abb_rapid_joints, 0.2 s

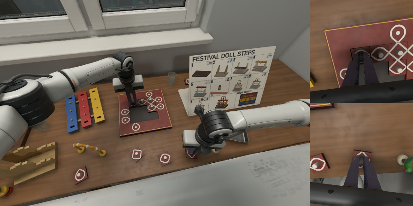R joints 55 57 -95 136 -128 81 -83, 252 -200 25, 0 0 -100, -24 -97 0, 12. L joints 75 1 -95 48 -98 76 -131, 557 23 33, 0 0 -100, 0 -100 0, 11. Torso joints 365. Base. Head -11 54. Camera 141 -14 584, 57 -11 -81, -20 -98 0
T_ROB_R: MoveAbsJ [55.4,57.2,-94.9,136.1,-127.7,80.8,-83.4], vmax, fine, tool0;
T_ROB_R: g_MoveTo 11.5;
T_ROB_L: MoveAbsJ [74.8,1.3,-94.7,48.2,-98.2,76.1,-131.2], vmax, fine, tool0;
T_ROB_L: g_MoveTo 11.2;
Set_torso [364.7];
Set_base [0.0,0.0,0.0];
Set_head [-11.4,54.4];

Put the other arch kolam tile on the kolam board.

T_ROB_R: g_MoveTo 7.8;
T_ROB_L: g_MoveTo 15.3;
